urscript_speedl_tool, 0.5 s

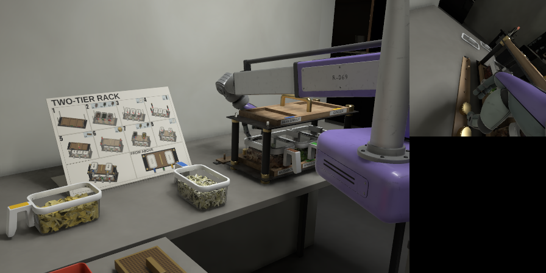R 198 400 1450, 4 100 -4, 99 -4 15, 38, tips 15 21 121, 24 74 123, 7 74 123, -9 31 78, -18 32 70. Base. Camera 1274, 0 27 96, 100 0 0

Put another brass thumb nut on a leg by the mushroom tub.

speedl(in_tool([-0.004, 0.002, 0.030, 0.04, 0.08, 0.04]), a=5)
rq_move(149)
set_thumb([0.000, 0.000, 0.000])
set_index([0.000, 0.000, 0.000])
set_middle([0.000, 0.000, 0.000])
set_ring([0.000, 0.000, 0.000])
set_little([0.000, 0.000, 0.000])
set_base([0.000, 0.000, 0.000])
